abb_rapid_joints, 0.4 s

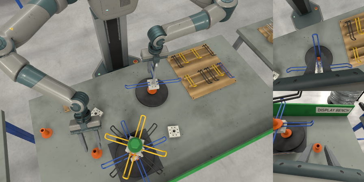R joints 97 49 -121 96 -125 50 -102, 749 -385 80, 53 -11 -84, -21 -98 0, 52. L joints 90 24 -97 118 -92 84 -97, 486 51 130, -2 0 -100, 18 98 0, 21. Torso joints 721. Base. Camera 975 -267 944, -43 20 -88, 40 92 1
T_ROB_R: MoveAbsJ [96.9,49.2,-121.4,96.0,-124.7,50.2,-102.1], vmax, fine, tool0;
T_ROB_R: g_MoveTo 52.0;
T_ROB_L: MoveAbsJ [90.1,24.5,-96.6,117.9,-92.4,84.3,-97.0], vmax, fine, tool0;
T_ROB_L: g_MoveTo 21.0;
Set_torso [721.0];
Set_base [0.0,0.0,0.0];

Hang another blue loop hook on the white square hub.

T_ROB_L: MoveAbsJ [89.4,23.3,-97.1,116.6,-93.6,84.0,-100.9], vmax, fine, tool0;
T_ROB_L: g_MoveTo 0.0;
